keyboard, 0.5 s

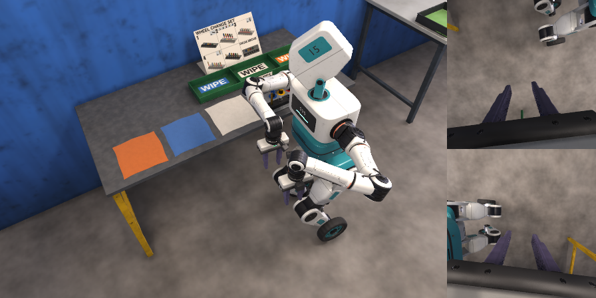R 115 1280 1001, 0 100 1, -94 0 -34, 50. L 185 1275 803, 0 100 0, 94 0 34, 50. Base. Camera 2264, -6 76 65, 100 8 0

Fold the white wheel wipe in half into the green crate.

R> a1 w1 B 10 0 -8.4
